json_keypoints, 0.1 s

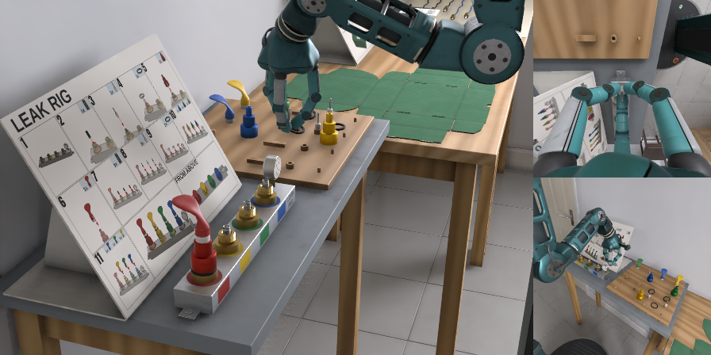R 375 -64 119, 0 -1 -100, -73 68 0, 6, tips 0 -12 152, 10 6 152, -10 6 153. Base. Camera 262 1167 605, 11 -90 -43, -99 -12 0
{"arm": {"points": [375.1, -62.8, 239.2, 384.3, -72.9, 119.2, 365.2, -55.0, 119.1], "thumb": [0.0, -11.5, 151.7], "index": [9.6, 5.5, 152.2], "middle": [-9.9, 5.7, 152.8]}, "base": [0.0, 0.0, 0.000]}

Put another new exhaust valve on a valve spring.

{"arm": {"points": [385.1, -11.9, 240.1, 393.2, -17.6, 120.1, 377.1, -5.7, 120.1], "thumb": [0.0, -4.9, 148.3], "index": [0.7, 0.6, 147.3], "middle": [0.0, -1.2, 146.9]}, "base": [-0.1, 0.0, 0.000]}
